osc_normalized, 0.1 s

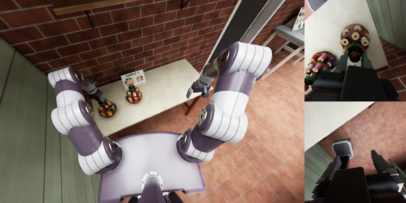R 385 -339 1132, 0 0 -100, 0 -100 0, 94. L 497 371 1008, 1 1 -100, 34 94 1, 41. Base. Camera 10 -6 1741, 51 -5 -86, -10 -100 0

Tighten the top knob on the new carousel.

[0.000, 0.000, 0.000, 0.000, 0.000, 0.000, -1.00, 0.000, 0.002, 0.001, 0.002, 0.000, 0.179, 0.59, 0.000, 0.000, 0.000]
